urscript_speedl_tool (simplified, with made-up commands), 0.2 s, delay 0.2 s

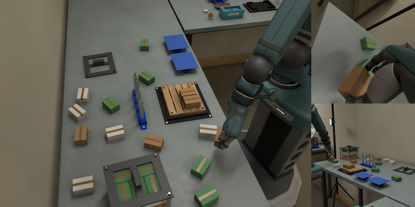R 207 685 509, -19 95 23, -36 15 -92, 36, tips 15 11 124, 15 80 126, 6 44 64. Base. Camera 769, 0 72 69, 100 1 0

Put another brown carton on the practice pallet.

speedl(in_tool([-0.213, -0.171, 0.036, 0.23, 0.28, 0.93]), a=5)
rq_move(197)
set_thumb([0.000, 0.000, 0.000])
set_index([0.000, 0.000, 0.000])
set_middle([0.000, 0.000, 0.000])
set_base([0.000, 0.000, 0.00])
